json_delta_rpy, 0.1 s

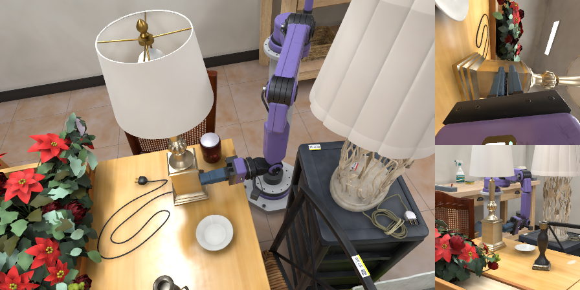R 36 -565 100, -65 -76 3, 22 -15 97, 10. Camera 402 -898 847, -42 48 -77, 81 58 -8

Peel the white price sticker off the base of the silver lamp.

{"arm": {"position": {"x": -1.4, "y": 1.2, "z": 0.0}}}
